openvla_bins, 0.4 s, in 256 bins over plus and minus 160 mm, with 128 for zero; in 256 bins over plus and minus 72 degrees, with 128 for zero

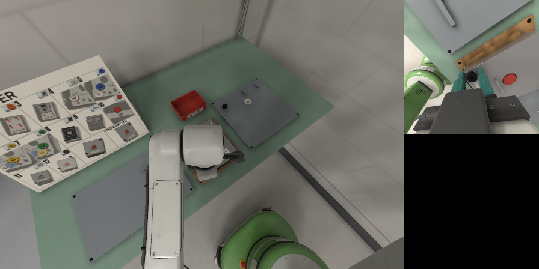R 6 115 484, 1 43 91, -22 -88 42, 32. Base. Head -34 64. Camera 540, 0 -44 -90

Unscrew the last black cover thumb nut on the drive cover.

128 128 128 128 128 128 62 128 128 128 128 128
